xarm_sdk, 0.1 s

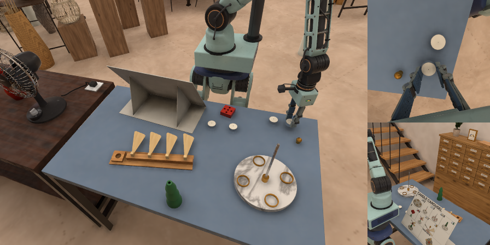R 208 375 47, 0 0 -100, -91 -42 0, 36. Base. Camera 967 216 771, -62 -30 -73, -35 93 -9
arm.set_servo_cartesian([207.8, 375.4, 47.5, -179.9, 0.0, -65.3])
arm.set_gripper_position(223)
base.move(0.0, 0.0, 0.0)

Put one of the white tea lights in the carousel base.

arm.set_servo_cartesian([207.8, 375.4, 66.5, -180.0, -0.1, -65.3])
arm.set_gripper_position(159)
base.move(-0.1, -0.2, 0.0)
